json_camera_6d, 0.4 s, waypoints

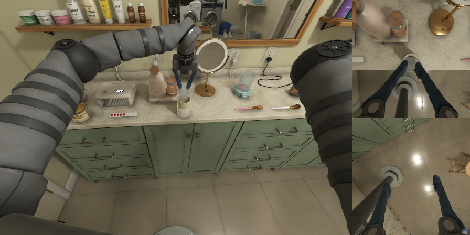R 579 69 296, 0 70 71, 99 12 -12, 124. L 39 -154 687, 2 47 88, 100 6 -5, 22. Camera 568, 0 -70 -71
{"right": {"position": [0.579, 0.069, 0.296], "rotation": [0.166, -0.704, 0.690, 0.986, 0.117, -0.118], "gripper": 0.124}, "left": {"position": [0.039, -0.154, 0.687], "rotation": [0.080, -0.879, 0.470, 0.997, 0.062, -0.055], "gripper": 0.022}}

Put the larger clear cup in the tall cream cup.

{"right": {"position": [0.579, 0.069, 0.296], "rotation": [0.166, -0.705, 0.690, 0.986, 0.117, -0.118], "gripper": 0.124}, "left": {"position": [0.043, -0.148, 0.693], "rotation": [0.080, -0.880, 0.468, 0.997, 0.060, -0.058], "gripper": 0.029}}
